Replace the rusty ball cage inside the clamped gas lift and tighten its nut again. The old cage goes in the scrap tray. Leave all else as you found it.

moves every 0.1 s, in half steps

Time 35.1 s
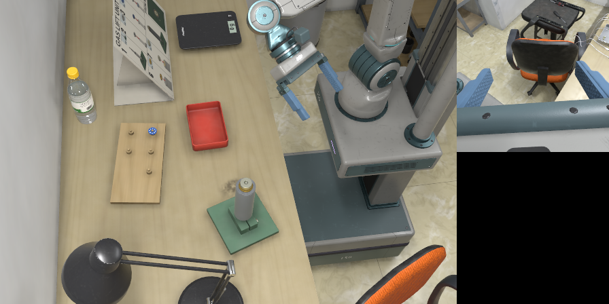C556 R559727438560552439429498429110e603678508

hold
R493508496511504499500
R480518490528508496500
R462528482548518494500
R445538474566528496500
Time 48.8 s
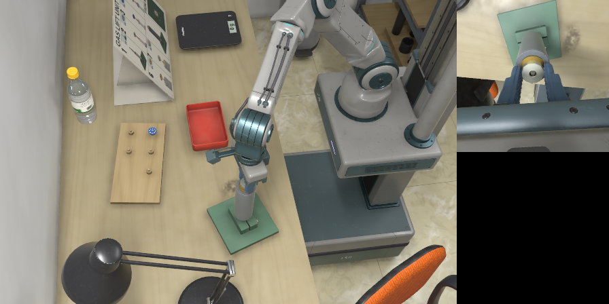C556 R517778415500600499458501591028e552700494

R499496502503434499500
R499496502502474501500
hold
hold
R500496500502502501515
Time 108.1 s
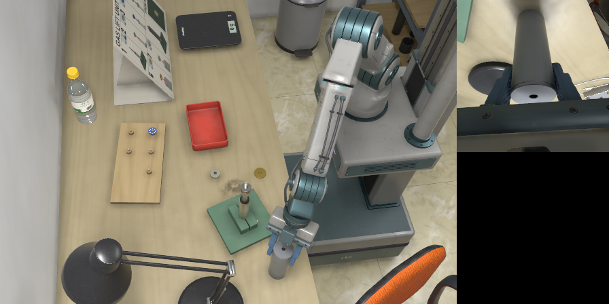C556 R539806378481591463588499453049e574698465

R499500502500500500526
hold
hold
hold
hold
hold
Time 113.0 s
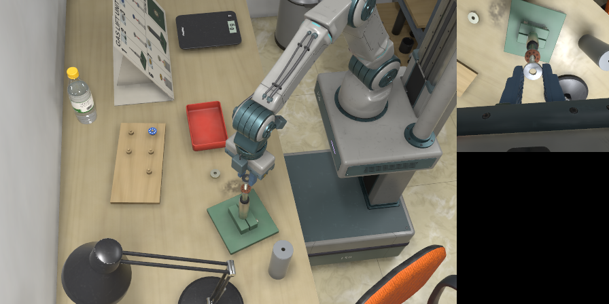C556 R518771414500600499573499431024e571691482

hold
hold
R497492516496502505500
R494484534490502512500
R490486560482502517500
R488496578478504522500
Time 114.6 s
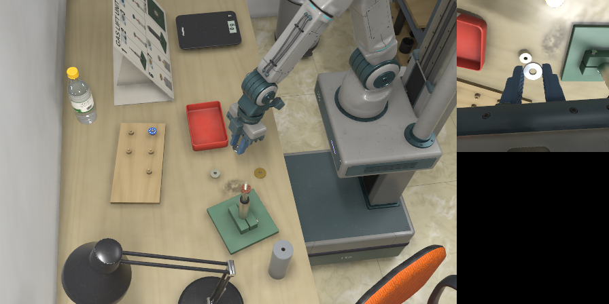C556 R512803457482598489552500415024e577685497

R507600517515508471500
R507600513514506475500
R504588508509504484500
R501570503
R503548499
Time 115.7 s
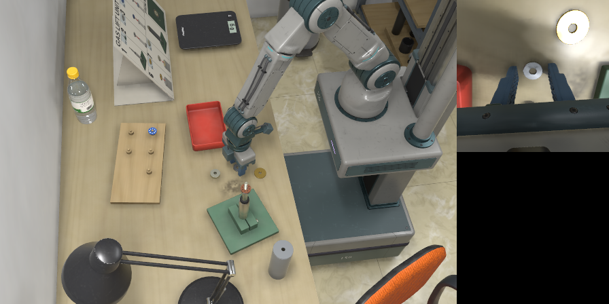C556 R514832459500600500548500412039e555699487

R500480500499500502500
R498456499496500505500
R496432499491500514500
R495416496486498525500
R495404490484492531500
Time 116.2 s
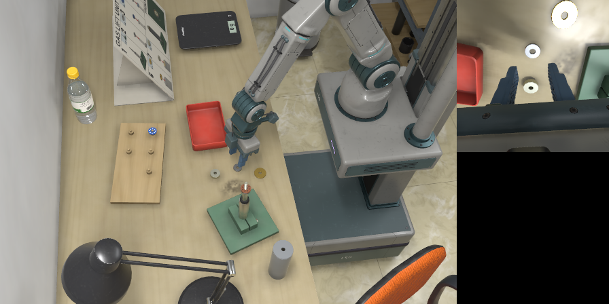C556 R513816458487599492549499413039e565691492

R496396486484490531500
R496394480487488527500
R499394477491486522500
R504396468495484515500
R506400460498484508500
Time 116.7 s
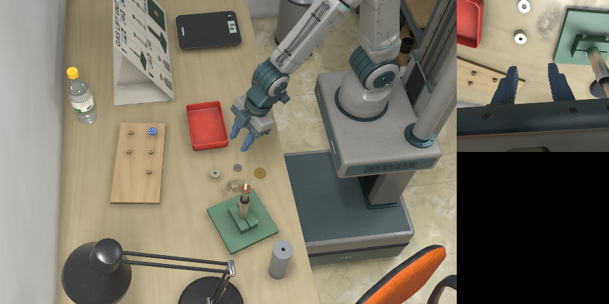C556 R513788452469593481559503419039e589681502

R509408446499484504500
R513418433499484504500
R516434417496484505500
R519452405492486504500
R521474402491488501500
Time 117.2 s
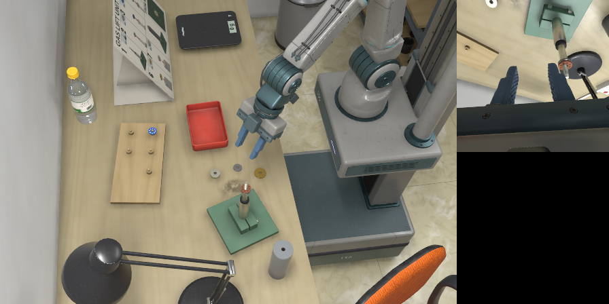C556 R517770431469591473570502428039e595679502

R521492406492492499500
R516506430494494498500
R509514457
R504512480
hold
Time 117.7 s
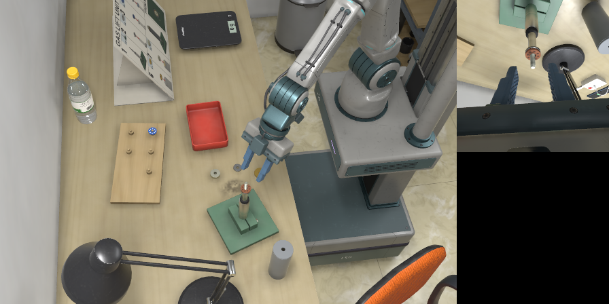C556 R520772418471591469572500431039e590681497

hold
hold
hold
R494516494
R488532486
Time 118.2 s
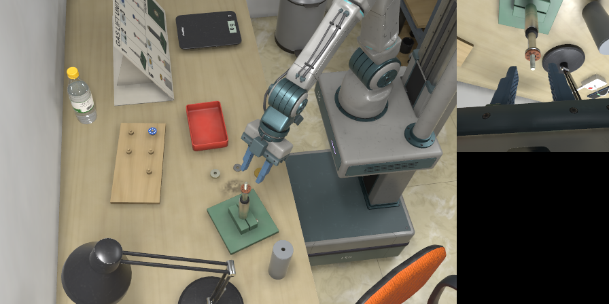C556 R520774417471591469572500431039e589681496

R485546483
R488548486
R494538494
R497526497
R500512500
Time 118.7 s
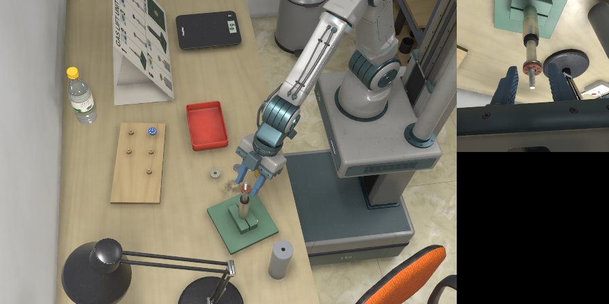C556 R517783414471591469572500431039e582684491

hold
hold
R502500501500500500461
hold
R500500500
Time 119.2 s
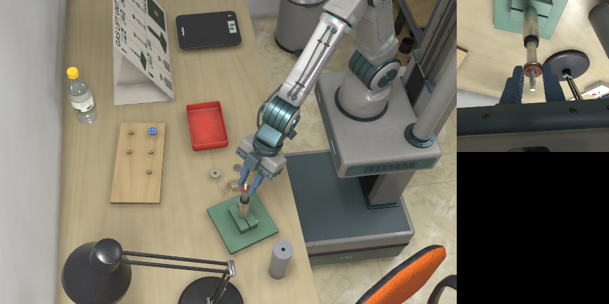C556 R517784415471591469572500430024e582684491

hold
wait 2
R500486500
R500470500
R500454500
R500448500
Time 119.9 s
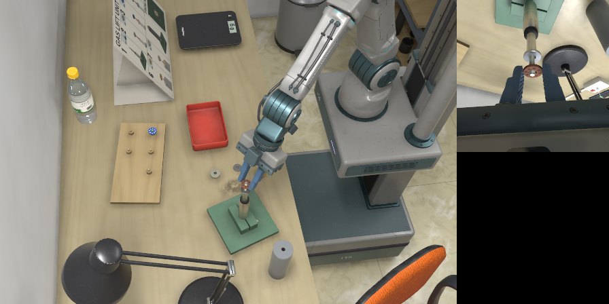C556 R517777415471591469572499431024e584683493

R500456500
R500470500
R499484502
hold
hold
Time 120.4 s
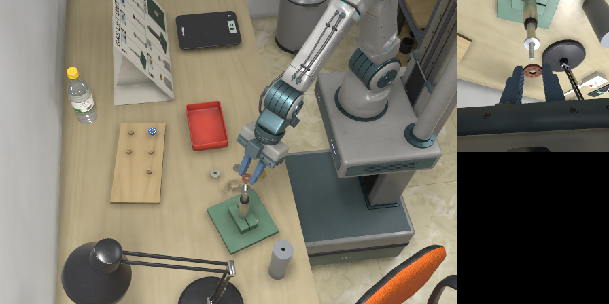C556 R517771415471591469572499431024e587682495

hold
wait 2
R493492521499500502500
R484486545501502503500
R474486576503508503500
R467494597503512503500
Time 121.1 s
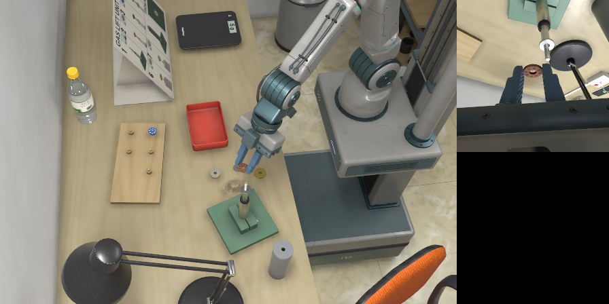C556 R514769423469590471570501429024e590681498

R463500610504516501500
R462504614504520501500
R463510612502524501500
R465516611500526500500
R463522610500528500500
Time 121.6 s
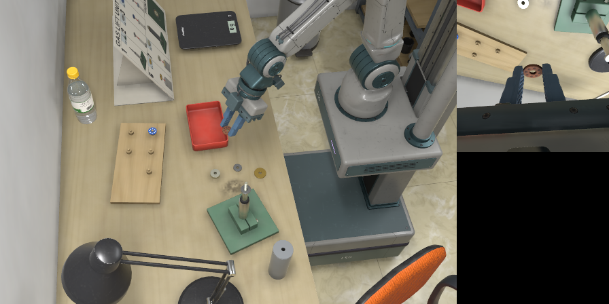C556 R504771453463590478556503417024e595679505

R464530608501530498500
R465540604501530498500
R466550600498530499500
R471562592498528499500
R474572582498526499500
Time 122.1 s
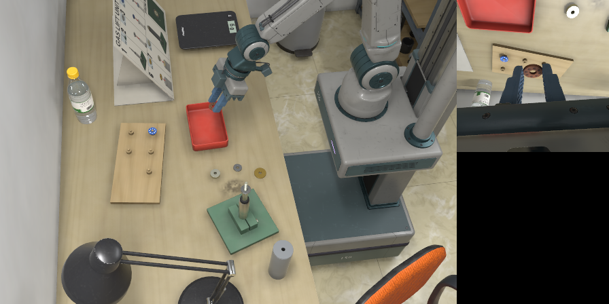C556 R495783480460591488532501405024e590680507

R478586569498524499500
R482598557498520499500
R488602538497516501500
R492598525497510501500
R496578511500506500500
